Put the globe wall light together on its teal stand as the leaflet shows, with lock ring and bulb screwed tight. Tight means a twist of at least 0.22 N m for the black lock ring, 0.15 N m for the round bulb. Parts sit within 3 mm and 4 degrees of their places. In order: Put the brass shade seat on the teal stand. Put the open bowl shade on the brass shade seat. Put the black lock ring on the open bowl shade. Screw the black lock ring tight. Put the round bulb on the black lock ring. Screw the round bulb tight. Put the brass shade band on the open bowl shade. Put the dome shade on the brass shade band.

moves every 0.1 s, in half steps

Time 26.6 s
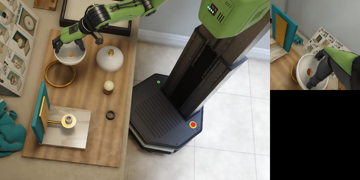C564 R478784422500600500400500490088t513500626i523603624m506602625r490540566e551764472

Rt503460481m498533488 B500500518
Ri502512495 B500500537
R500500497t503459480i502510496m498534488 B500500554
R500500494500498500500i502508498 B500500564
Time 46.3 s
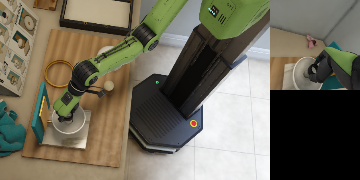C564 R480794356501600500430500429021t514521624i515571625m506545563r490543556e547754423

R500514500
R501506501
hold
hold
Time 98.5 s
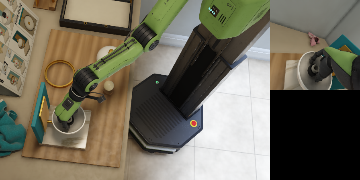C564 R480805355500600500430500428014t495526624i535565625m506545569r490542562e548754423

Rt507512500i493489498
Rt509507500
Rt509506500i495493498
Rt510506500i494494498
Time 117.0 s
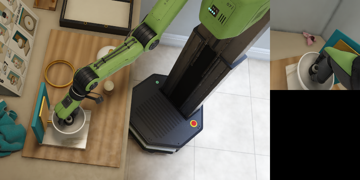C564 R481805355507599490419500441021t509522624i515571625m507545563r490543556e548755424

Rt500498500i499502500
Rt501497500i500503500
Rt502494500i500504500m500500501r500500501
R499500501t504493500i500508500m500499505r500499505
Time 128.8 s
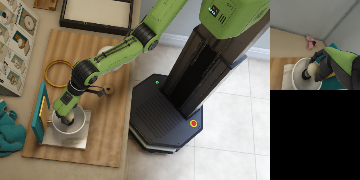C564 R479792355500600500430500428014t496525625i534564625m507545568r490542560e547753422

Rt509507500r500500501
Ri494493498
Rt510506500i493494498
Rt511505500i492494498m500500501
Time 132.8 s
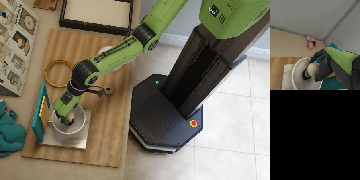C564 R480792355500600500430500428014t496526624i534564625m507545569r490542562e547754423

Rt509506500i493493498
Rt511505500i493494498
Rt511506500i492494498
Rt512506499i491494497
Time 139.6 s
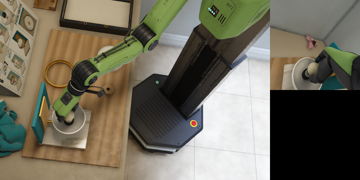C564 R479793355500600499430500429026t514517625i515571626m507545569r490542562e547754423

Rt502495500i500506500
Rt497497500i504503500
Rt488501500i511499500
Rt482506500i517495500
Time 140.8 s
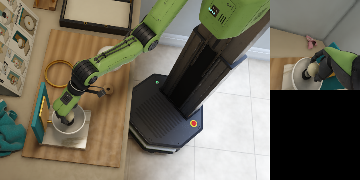C564 R479792355500600499430500429016t498524625i532565626m507545569r490542562e547754423

Rt512505499i492494497
Rt513506499i491494498
Rt513507499i491494498
Rt512508499i491493498
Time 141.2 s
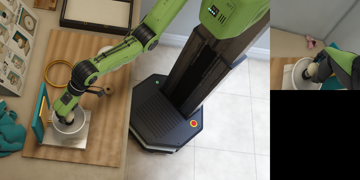C564 R479793355500600499430500429023t508519625i522569626m507545569r490542562e547754423

Rt510509498i493492498
Rt509510498
Rt503498500i498503500
Rt501495500i499506500
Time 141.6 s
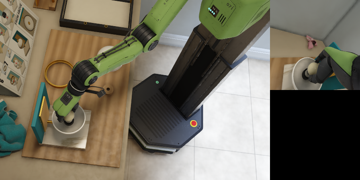C564 R479793355500600499430500429026t515517625i515572625m507545569r490542562e547754423

Rt498495500i501505500
Rt491498500i508502500
Rt484503500i516497500
Rt482508500i518493500
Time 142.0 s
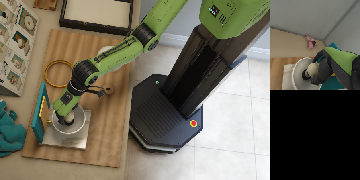C564 R480792355500600499430500429029t502515625i528573626m507545569r490542562e547754423

Rt488510500i512492500
Rt497510499i503491499
Rt504511500i496489499
Rt508511500i494489498
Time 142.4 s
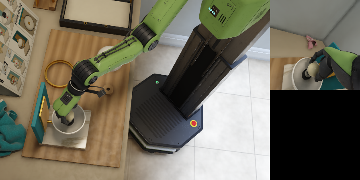C564 R479792355500600499430500429014t495525625i534564626m507545569r490542562e547754423

Rt509507500i494492498
Rt509506500i494493498
Rt510505500i493493498
Rt511505500i492494498
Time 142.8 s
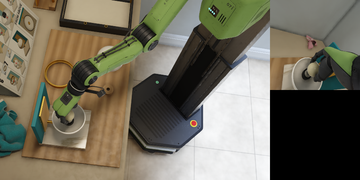C564 R479792355500600499430500429017t499523624i531566626m507545569r490542562e547754423

Rt513506499i491494497
Rt513507499i490494497
Rt513508499i491493498
Rt512509498i493492498
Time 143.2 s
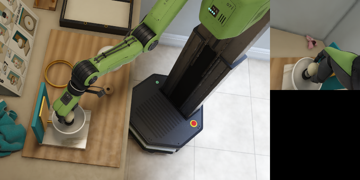C564 R479793355500600499430500429024t510519625i519570625m507545569r490542562e547754423

Rt510510498i495491498
R500498500t505498500i497501500
Rt502495500i499505500
hold
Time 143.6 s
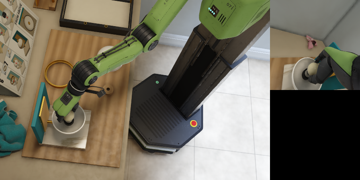C564 R479792355500600499430500429029t515515625i515573625m507545569r490542562e547754423

Rt495498500i506503500
Rt487501500i513499500
Rt481506500i517494500
Rt483508499i514492500
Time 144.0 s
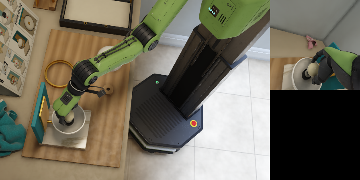C564 R479792355500600499430500429026t499517625i531571626m507545569r490542562e547754423

Rt493510500i507491500
Rt502511500i499490499
Rt507512500i494489498
Rt509507500
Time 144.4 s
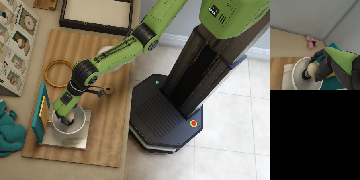C564 R479792355500600499430500429014t496526624i534564625m507545569r490542562e547754423

Rt509506500i494492498
Rt510505500i494493498
Rt510505500i492494498
Rt512505499i491494497
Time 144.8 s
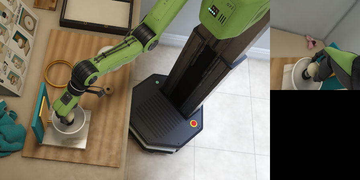C564 R479793355500600499430500429018t501522625i530566626m507545569r490542562e547754423

Rt513506499i491494497
Rt513507499i491493498
Rt512508499i492493498
Rt510510498i493492498
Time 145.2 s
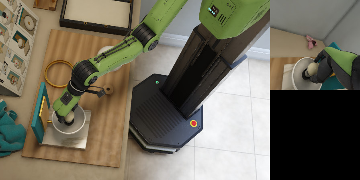C564 R479793355500600499430500429024t511518625i519570625m507545569r490542562e547754423

Rt505499500i495501500
Rt503497500i498504500
Rt502495500i500505500
Rt498497500i503504500
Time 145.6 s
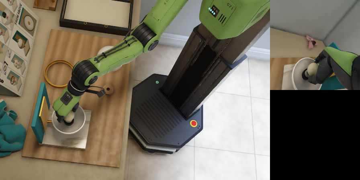C564 R480792355500600499430500429030t515514625i515574625m507545569r490542562e547754423

Rt490500500i510501500
R500502500t483505500i516496500
Rt482508500i517492500
Rt489509500i510491500
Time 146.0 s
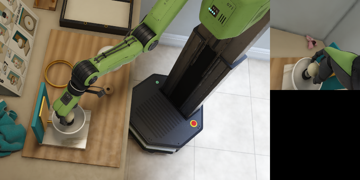C564 R479793355500600499430500429023t496519625i534570626m507545569r490542562e547754423

Rt498510500i501491499
Rt505512500i495489498
Rt508511500i494489498
Rt509507500i494492498
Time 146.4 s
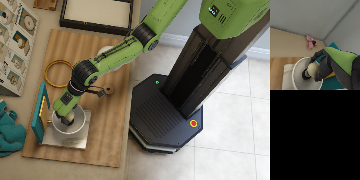C564 R479793355500600499430500429014t496525625i534564625m507545569r490542562e547754423

Rt510506500i494493498
Rt511505500i493494498
Rt512505500i492494498
Rt513506499i491494498
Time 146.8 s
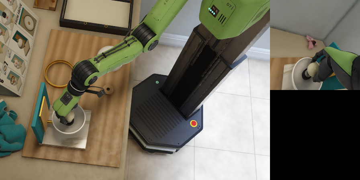C564 R479793355500600499430500429020t502521625i528567626m507545569r490542562e547754423

Rt513507498i491494497
Rt512508498i491493497
Rt511509498i493492498
Rt509510498i495491498
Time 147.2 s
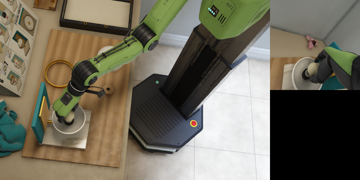C564 R479793355500600499430500429024t513519624i517570625m507545569r490542562e547754423

Rt504498500i497503500
Rt502495500i499506500
Rt500495500i501505500
Rt493498500i507502500
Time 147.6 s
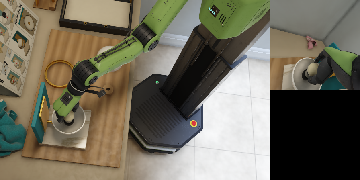C564 R480792355500600499430499429031t515514624i516575625m507545569r490542562e547754423

Rt485503500i514498500
Rt481507500i517493500
Rt486509500i513492500
Rt495509500i505491500
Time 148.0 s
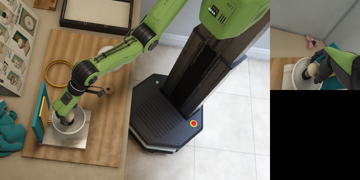C564 R479793355500600499430500429021t494520625i535568625m507545569r490542562e547754423

Rt503511500i497490499
Rt507512500i494489498
Rt509507500i494492498
Rt509506500
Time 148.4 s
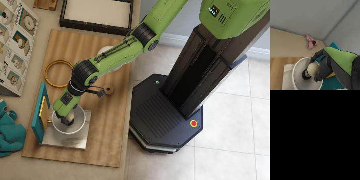C564 R479793355500600499430500429015t497525625i533564625m507545569r490542562e547754423

Rt510506500i493493498
Rt510506500i492494498
Rt512506499i491494497
Rt513506499i491494498
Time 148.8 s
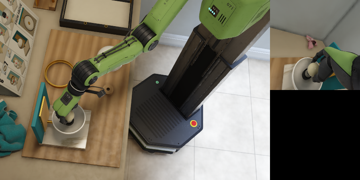C564 R480793355500600499430500429021t503521625i526568625m507545569r490542562e547754423

Rt513508498i491493497
Rt512509498i492492498
Rt510510498i494492498
Rt505499500i496502500
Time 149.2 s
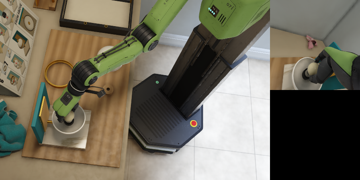C564 R479793355500600499430500429024t514518624i516570625m507545569r490542562e547754423

Rt503496500i499504500
Rt501495500i500505500
Rt496497500i504503500
Rt488501500i511500500
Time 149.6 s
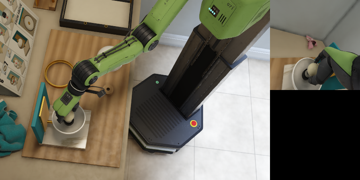C564 R480792355500600499430500429032t512513625i518575625m507545569r490542562e547754423

Rt482506500i517495500
Rt483509500i516492500
Rt491509500i509492500
Rt500510500i500491499
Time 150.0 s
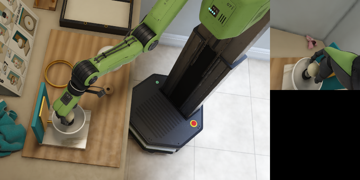C564 R480793355500600499430500429019t494522625i536567625m507545569r490542562e547754423

Rt507512500i495489498
Rt508511500i494489498
Rt509506500i494492498
R500500500t509505500i493493498
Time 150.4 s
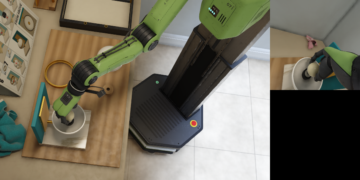C564 R479793355500600499430500429015t497525624i533564625m507545569r490542562e547754423

Rt511505500i492494498
Rt512505500i492494498
Rt513506499i491494498
Rt513507498i491493497
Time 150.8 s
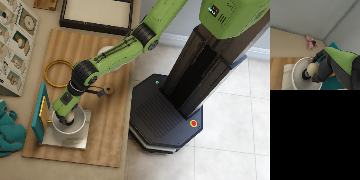C564 R479793355500600499430500429022t505520625i525569626m507545569r490542562e547754423

Rt512508498i491492497
Rt511509499i493492498
Rt508510498
Rt503498500i497503500
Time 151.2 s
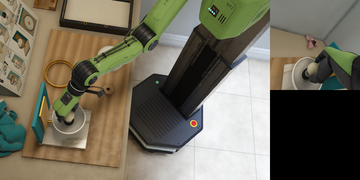C564 R479793355500600499430500429025t514518624i516570625m507545569r490542562e547754423

Rt501495500i499506500
Rt499496500i502505500
Rt492499500i509502500
Rt484503500i515496500
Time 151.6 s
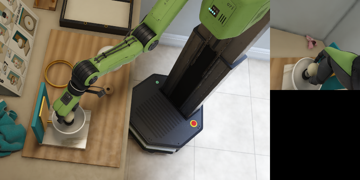C564 R480793355500600499430500429031t510514625i521575625m507545569r490542562e547754423

R500502500t481508500i517492500
Rt487509500i511492500
Rt497510500i504491500
Rt505511500i497490499
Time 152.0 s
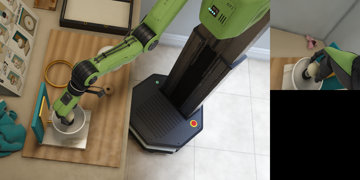C564 R479793355500600499430500429016t495524625i535565626m507545569r490542562e547754423

Rt508511500i494489498
Rt509507500i494492498
Rt509506500i493493498
Rt510505500i493494498
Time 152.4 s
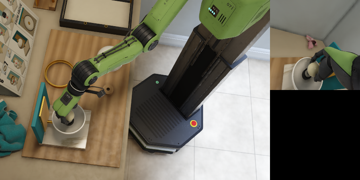C564 R479793355500600499430500429016t498524625i532565626m507545569r490542562e547754423

Rt511506499i492494497
Rt512506499i491494497
Rt514507499i491494498
Rt513508499i491493498
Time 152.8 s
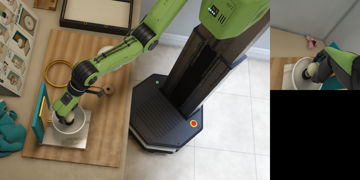C564 R479793355500600499430500429023t507519625i523569626m507545569r490542562e547754423

Rt512509499i493492498
Rt510510498i495492498
Rt505499500i497502500
Rt502496500i498505500
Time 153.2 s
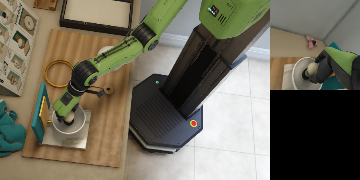C564 R479793355500600499430500429026t514517625i515571625m507545569r490542562e547754423

Rt501495500i500505500
Rt495497500i505503500
Rt487502500i513499500
Rt482507500i518494500
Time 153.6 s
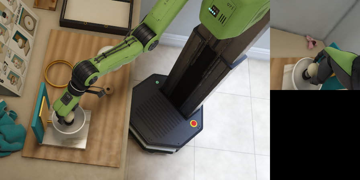C564 R480793355500600499430500429030t506515625i525574626m507545569r490542562e547754423

Rt484509499i515492500
Rt493509500i507492500
Rt501510500i498490499
Rt507511500i494489498
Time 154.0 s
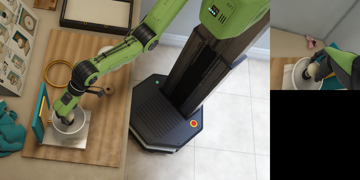C564 R480793355500600499430500429015t495525625i534564626m507545569r490542562e547754423

Rt509508500i494491498
Ri494493498
Rt510506500i494493498
Rt511505500i493494498
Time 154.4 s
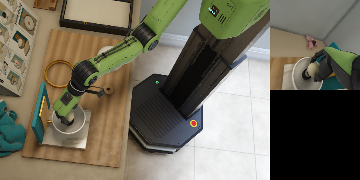C564 R479793355500600499430500429017t499523625i532565626m507545569r490542562e547754423

Rt512506499i491494497
Rt513506499i491494497
Rt513507499i491494498
Rt512509498i492493498
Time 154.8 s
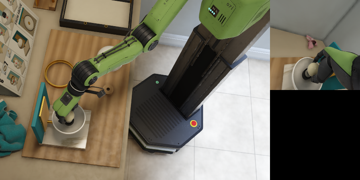C564 R479793355500600499430500429023t509519625i521569625m507545569r490542562e547754423

Rt510510498i493492498
Rt505500500i495501500
Rt503497500i498504500
Rt502495500i500505500
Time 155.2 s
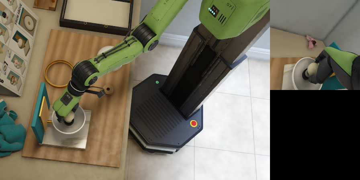C564 R480793355500600499430500429028t515516625i515573625m507545569r490542562e547754423

Rt498497500i503504500
Rt490500500i510501500
Rt483505500i516496500
Rt482508500i517492500
